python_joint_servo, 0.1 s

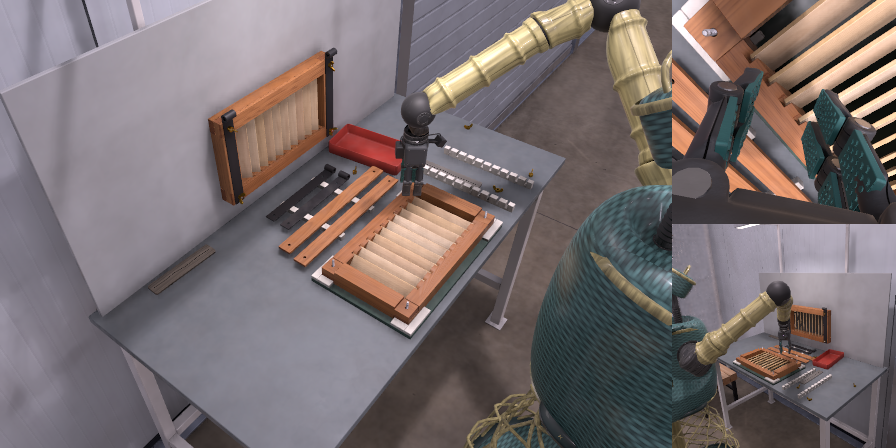R joints 131 25 45 110 -58 -59 12, 681 -62 115, 0 0 -100, -75 66 0, 46. Torso joints 597. Base. Camera -108 895 1127, 55 -48 -69, -66 -75 0
arm.servo_j([2.286, 0.429, 0.788, 1.917, -1.017, -1.023, 0.214])
arm.gripper.move(0.046)
torso.move(0.597)
base.move(0.000, 0.000, 0.000)

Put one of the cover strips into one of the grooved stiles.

arm.servo_j([2.218, 0.378, 0.872, 1.822, -1.031, -1.082, -0.033])
torso.move(0.596)
